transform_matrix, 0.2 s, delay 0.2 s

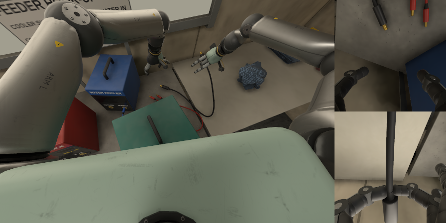R 667 -338 186, 44 17 -88, -36 93 0, 4, tips 0 -12 127, 23 78 145, 0 9 130, -23 78 145. L 681 -13 177, 23 11 -97, -53 85 -3, 80, tips 0 54 145, 23 -102 129, 0 -43 145, -23 -102 129. Base. Camera 118 -12 697, 44 -7 -90, -15 -99 0
right matrix: -0.823 -0.362 0.437 0.667 -0.320 0.932 0.170 -0.338 -0.469 0.000 -0.883 0.186; gripper: 0.004; thumb: 0.000 -0.012 0.127; index: 0.023 0.078 0.145; middle: 0.000 0.009 0.130; ring: -0.023 0.078 0.145
left matrix: -0.813 -0.533 0.235 0.681 -0.522 0.846 0.113 -0.013 -0.259 -0.031 -0.965 0.177; gripper: 0.080; thumb: 0.000 0.054 0.145; index: 0.023 -0.102 0.129; middle: 0.000 -0.043 0.145; ring: -0.023 -0.102 0.129
base: 0.000 0.000 0.000

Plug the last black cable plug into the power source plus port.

right matrix: -0.823 -0.364 0.436 0.667 -0.322 0.932 0.170 -0.338 -0.468 0.000 -0.884 0.186; gripper: 0.000; thumb: 0.000 0.004 0.117; middle: 0.000 -0.019 0.108; ring: -0.023 0.077 0.145
left matrix: -0.813 -0.531 0.238 0.682 -0.521 0.846 0.111 -0.013 -0.260 -0.033 -0.965 0.088; gripper: 0.052; thumb: 0.000 0.041 0.139; index: 0.023 -0.102 0.130; middle: 0.000 -0.026 0.131
